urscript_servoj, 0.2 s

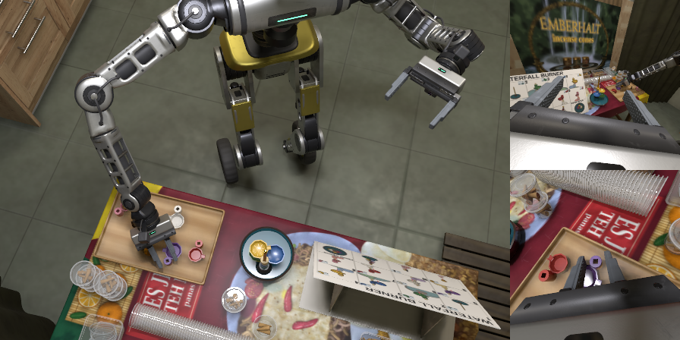R joints 62 70 -108 78 -141 -1 49, 502 -451 755, 70 14 -70, 19 -98 0, 34. L joints 6 41 21 130 -78 65 -36, 398 200 1128, 52 -84 -13, -85 -51 -13, 110. Torso joints 413. Camera 821 -287 2070, -36 10 -93, 26 97 0
servoj([1.0828, 1.2207, -1.8812, 1.3613, -2.4560, -0.0138, 0.8565]) # right
rq_move(177) # right
servoj([0.1021, 0.7164, 0.3670, 2.2685, -1.3601, 1.1308, -0.6334]) # left
rq_move(0) # left
set_torso([0.413])

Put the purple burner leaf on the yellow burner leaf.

rq_move(254) # right
